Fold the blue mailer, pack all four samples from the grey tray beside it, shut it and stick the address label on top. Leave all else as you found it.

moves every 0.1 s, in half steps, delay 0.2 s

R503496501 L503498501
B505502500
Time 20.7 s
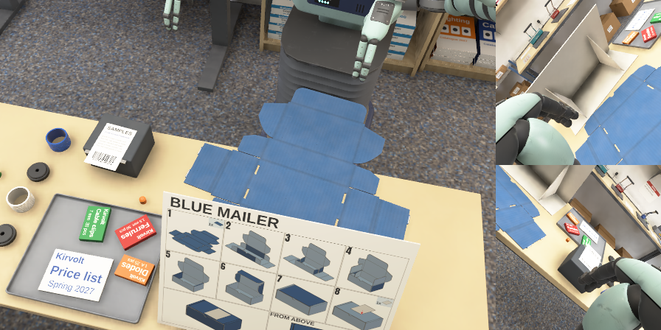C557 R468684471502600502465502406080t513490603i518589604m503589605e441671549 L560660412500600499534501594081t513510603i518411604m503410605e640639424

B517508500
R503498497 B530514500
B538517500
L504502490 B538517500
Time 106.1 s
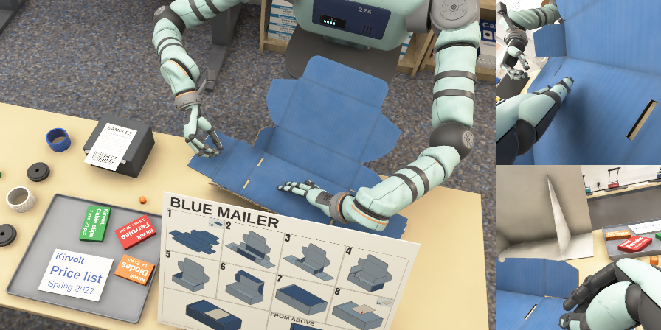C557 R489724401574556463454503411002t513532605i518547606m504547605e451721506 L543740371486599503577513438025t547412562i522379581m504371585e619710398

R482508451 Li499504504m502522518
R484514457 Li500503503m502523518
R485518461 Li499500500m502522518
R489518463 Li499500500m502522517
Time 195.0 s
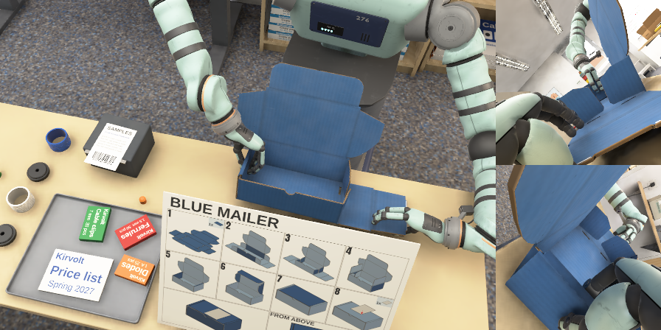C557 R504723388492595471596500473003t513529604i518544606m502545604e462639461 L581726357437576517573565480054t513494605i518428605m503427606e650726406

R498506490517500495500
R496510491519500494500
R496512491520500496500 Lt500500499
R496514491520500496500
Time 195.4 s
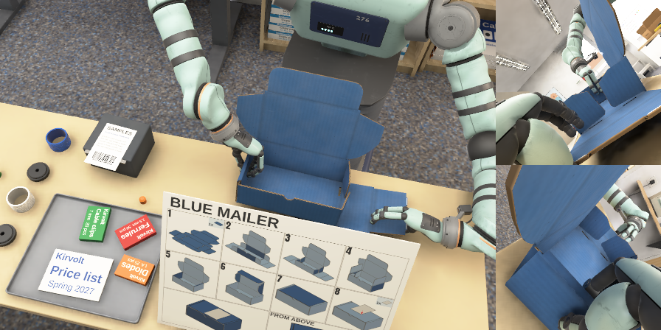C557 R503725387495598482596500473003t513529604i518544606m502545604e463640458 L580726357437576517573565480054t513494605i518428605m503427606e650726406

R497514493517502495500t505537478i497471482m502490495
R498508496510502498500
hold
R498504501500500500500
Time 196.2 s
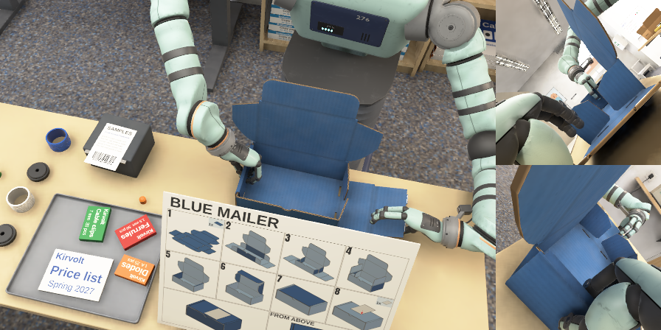C557 R503727385499600496596500472003t513529604i518544606m501545604e466645451 L580726357437576517573565480054t513494604i518428605m503427606e649726406

R503502497500500504500t500499500i500501500m499500500
R505506496500500506500i500502500m499502500 Lt500499500
R506508498t500500499i500503500m499503500
R508506499500500504500t500500499i500503500m499503500
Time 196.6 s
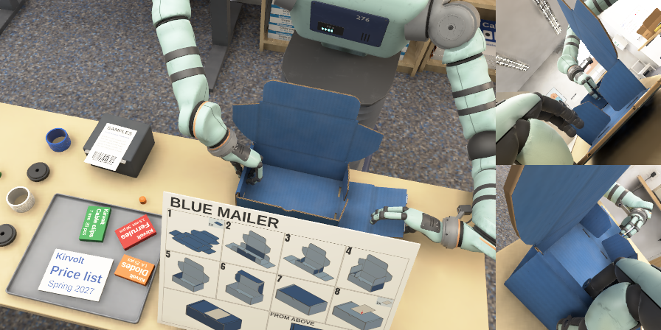C557 R503728385497600496596502473006t513525605i518544606m501545604e467645451 L580726357437576517573565480054t513494605i518428605m503427606e649726406

R507504501500500504500t500498499i500507500m500506500 Lt499500500
R504506500t500494500i500515499m500511501
R503512501501500502500t500489500i500521498m501515501
R501516502t501483499i500523497m501516500
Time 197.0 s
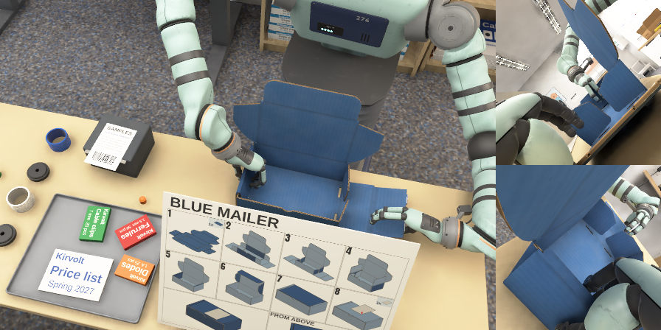C557 R504729384494600497596505473017t512520604i518550606m500550604e469644449 L580726357437576517573565480054t513494604i518428605m503427606e650726406

R501516502t501478498i500517499m504522499
R499514503t500479498i500513501m504524498
R500516504t501480497i500513501m503521499
R499516503t502485496m500513500
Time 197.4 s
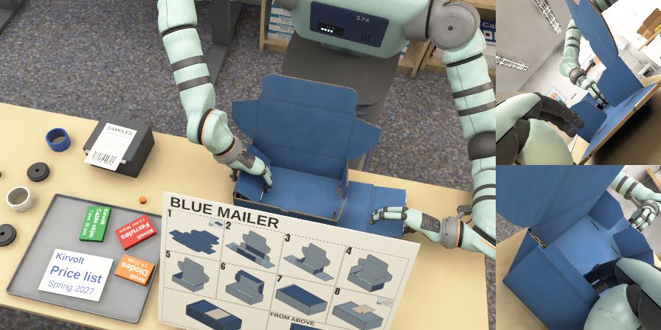C557 R505733384493600498596506473063t513499604i518576604m503574605e469646447 L580726357437576517573565480054t513494605i518428605m503427606e650726406

R499518503t501490496i500509499m499505501
R501518502i501509497
Rt499500500i501507497
Rt499505502m499501502
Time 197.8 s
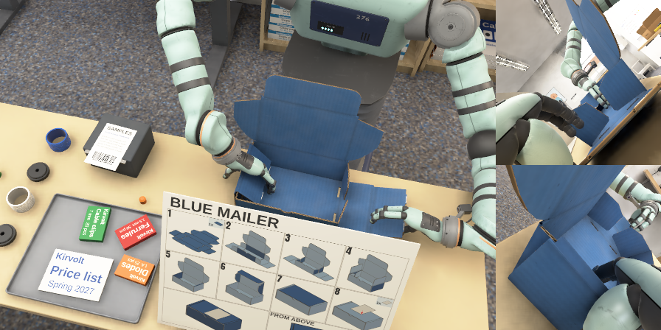C557 R505734384495600497596504473080t514481599i517588605m504589604e468648447 L580726357437576517573565480054t512494604i518428605m503427606e649726406

Rt500507503i500499500
Rt500508504i500497502
Rt501508503i500497502m499501502
Rt500507502i500497501
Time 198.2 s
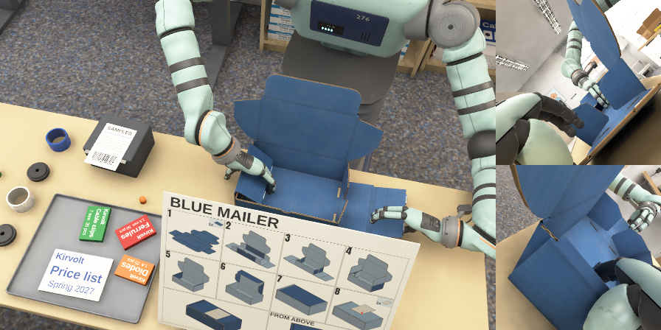C557 R505734384496600496596503473080t514486601i518592602m504589604e468648447 L580726357437576517573565480054t512494604i518428605m503427606e649726406

Rt500506502i500496502m499502503 Lt501499500
Rt500504501m498502503
hold
Ri499498501
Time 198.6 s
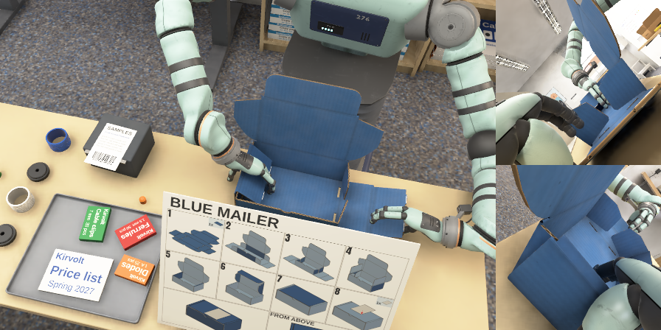C557 R505734384496600496596502473080t513493604i518590604m504589605e468648447 L580726357437576517573565480054t513494604i518428605m503427606e649726406

Rt500500499
Rt500499499
Rm498503501
Rt500498500i500498501
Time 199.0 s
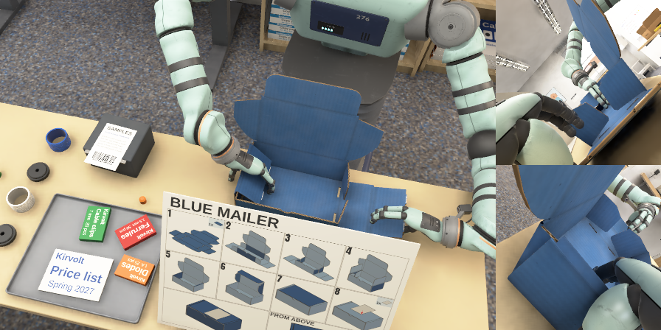C557 R505734384497600496596502473080t514495604i517589604m504588606e467648448 L580726357437576517573565480054t513494604i518428605m503427606e649726406

Rt500499500m498504501
Rt500500499
Rm498504500
hold
Rt500501500m498505500
Lt500499500
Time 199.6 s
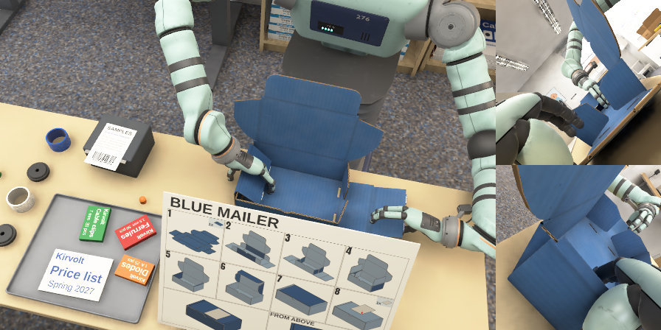C557 R505734384497600496596502473080t513494603i517589604m504589605e467648448 L580726357437576517573565480054t513494604i518428605m503427606e649726406

hold
Ri501498500
hold
Rm497505500
Rm497505501
Ri500501500
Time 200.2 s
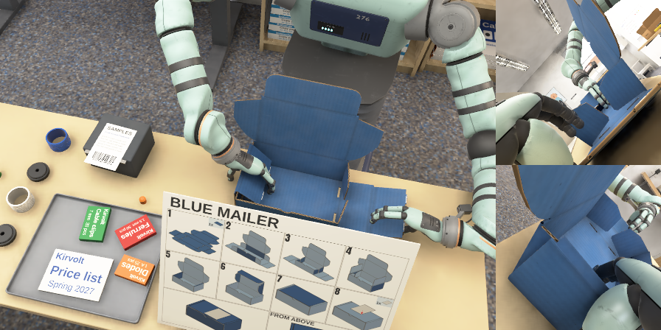C557 R505734384496600496596502473080t513495603i518587604m504589605e468648448 L580726357437576517573565480054t513494604i518428605m503427606e649726406

Rm497505501 Lt499499501
Rt501500500i500499500
Ri500497500m498506500
Ri499496501
Ri499495501
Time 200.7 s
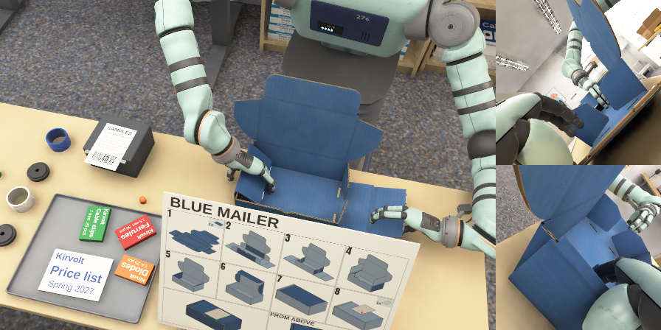C557 R505734384496600496596502473080t513495603i518588604m503589605e468648448 L580726357437576517573565480054t512494605i518428605m503427606e649726406

Ri499494502
Ri500494502 L497490503t501499499
Ri500494502 L492478508500498500500
Rt499500500 L487466510499498498500
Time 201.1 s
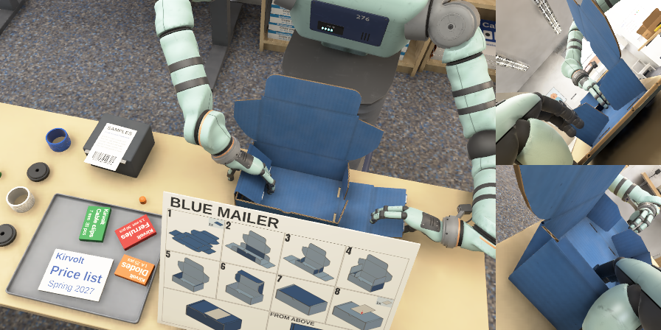C557 R505734384496600496596502473079t514495603i517584605m503589605e468648448 L580726357437576517573565480054t512494605i518428605m503427606e649726406

Rm498507500 L484460509t501499500
Ri500495501 L482456508500498496500
L475454508499498494500
Rm497508500 L472454510497500493500e484484483
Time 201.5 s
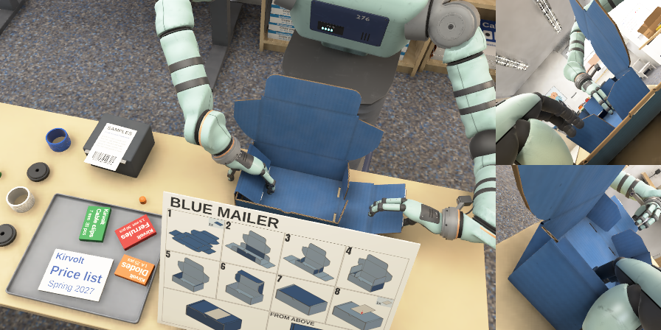C557 R505734384496600496596502473078t514495603i517583606m503589605e468648448 L578720359438577516574564480054t512494604i518428605m503427606e650724405

L471458512499500492500
Ri500495501 L466462512497500488500
L463466511496500484500
Rm498509500 L458468513495500483500
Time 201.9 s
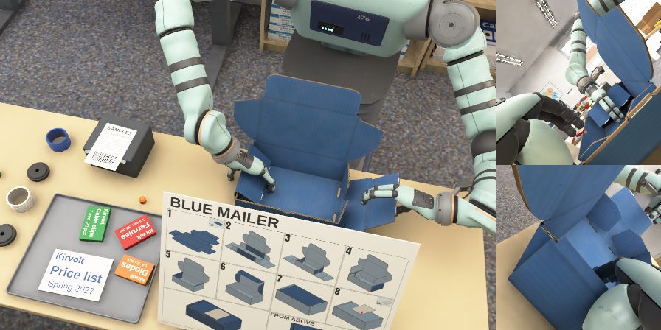C557 R505734384496600496596502473078t513495603i517583606m503589605e468648448 L572710361442580515578559480054t513494604i518428605m503427606e648721402

L454472515497500482500
L453482513497500482500
L453490511494500481500
Rt500497501m498509499 L451496512493500479500
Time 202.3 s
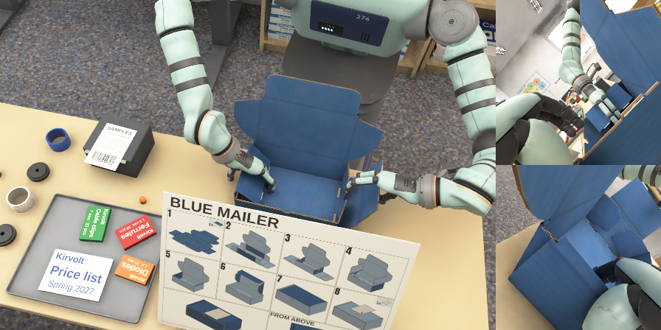C557 R505734384496600496596502473078t513495603i518582606m503589606e468648448 L563704364454588512585548478054t513494604i518428605m503427606e644713396

Rt500496501 L451500512495500478500
Rt500496500 L453498513496500480500
Rt500497499 L456498514494500481500
L461502515494498481500
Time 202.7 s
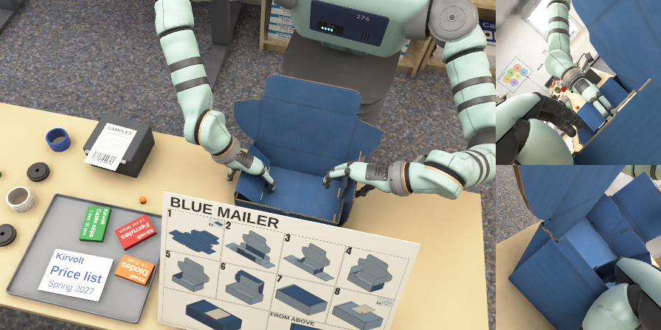C557 R505734384496600496596502473080t513491604i518582606m503589606e468648448 L553703367469595508591532476054t513494604i518428605m503427606e637706391

L462506514494498481500
L468510511494500481500t501496500
Rm499501500 L473514509494500481500
Rm501494501 L476518510497500482500t501494500
